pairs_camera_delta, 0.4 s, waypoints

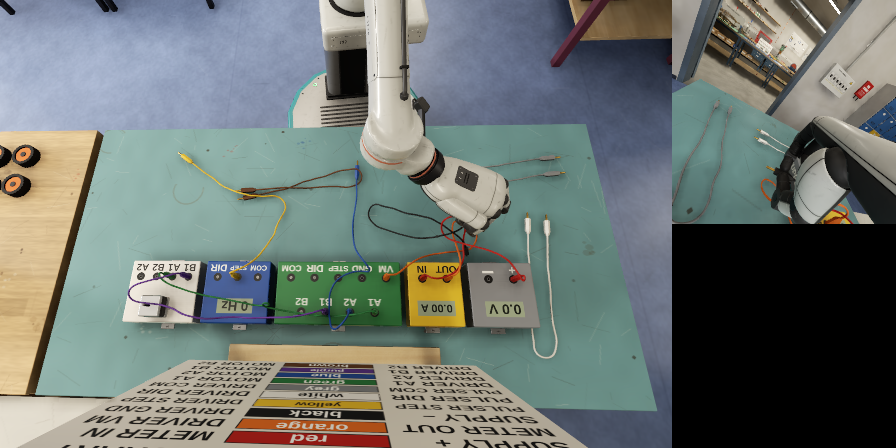R 281 -23 720, 27 40 88, 90 22 -38, 0, tips 25 53 155, 27 77 157, 9 64 89, -14 61 80, -31 59 73. Base. Camera 774, -5 -32 -95

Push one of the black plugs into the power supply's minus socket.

position x=+1 y=+4 z=-20 rotation rx=-11.7 ry=-0.3 rz=-4.9 thumb thumb_x=+1 thumb_y=+11 thumb_z=-5 index index_x=+2 index_y=-9 index_z=-4 middle middle_x=+0 middle_y=+0 middle_z=+0 ring ring_x=+0 ring_y=+0 ring_z=+0 little little_x=+1 little_y=+0 little_z=+1 | base forward=+0 left=+0 turn_left=+0.0
